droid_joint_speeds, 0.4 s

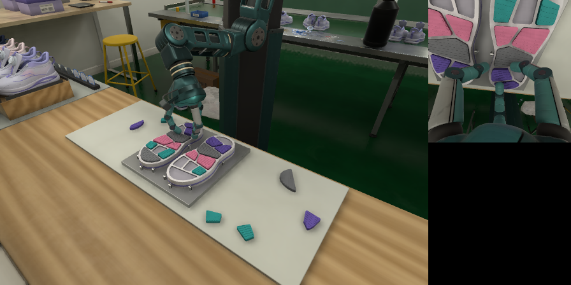R joints 65 10 93 40 -97 102, 294 -301 885, 0 0 -100, -94 -34 0, 45, tips 0 -30 153, 27 16 153, -26 15 153. Torso joints 785. Base. Camera 934 -347 1300, -79 15 -59, 19 98 -1

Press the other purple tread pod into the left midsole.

[0.05, -0.05, 0.05, 0.12, 0.16, -0.17, 0.70, 0.000, 0.000, 0.000, 0.000, 0.000, 0.000, 0.000, 0.000, 0.000, 0.000, 0.000, 0.000, 0.000]
